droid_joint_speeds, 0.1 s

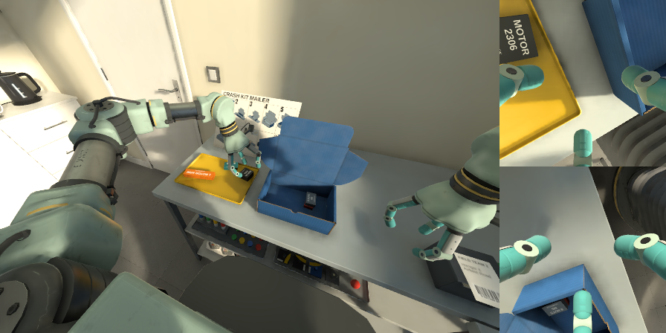R joints 126 48 -119 122 -98 92 91, 403 -233 1050, 0 0 -100, -61 80 0, 59, tips 0 -38 147, 33 19 147, -32 19 147. L joints 97 49 -101 91 -93 82 -66, 540 225 978, 3 -38 -93, 18 -91 38, 72, tips 0 44 146, 38 -22 147, -38 -22 146. Torso joints 370. Base. Head 22 42. Camera 102 34 1412, 68 28 -67, 38 -92 0

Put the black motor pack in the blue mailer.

[0.01, 0.00, 0.00, 0.01, 0.00, 0.00, 0.01, 0.58, 0.000, 0.000, 0.000, 0.000, 0.000, 0.000, 0.000, 0.000, 0.000, -0.21, -0.55, -0.04, -1.35, 0.32, 0.53, -1.80, 0.49, 0.000, 0.000, 0.000, 0.000, 0.000, 0.000, 0.000, 0.000, 0.000, 0.000, 0.000, 0.000, 0.00, 0.00, 0.00]
